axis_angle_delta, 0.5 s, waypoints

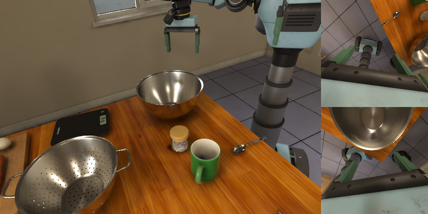R 287 -407 222, 0 0 -100, 0 -100 0, 106. L 417 -39 308, 0 0 -100, 0 -100 0, 110. Camera 1035 -167 511, -73 -36 -58, -37 92 -11

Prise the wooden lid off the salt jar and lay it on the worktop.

right position: 2.8 1.1 -4.0; rotation: 0.00 -0.01 -1.00 14.2; gripper: 8.8
left position: -0.7 0.6 0.0; rotation: -0.33 0.70 0.63 0.1
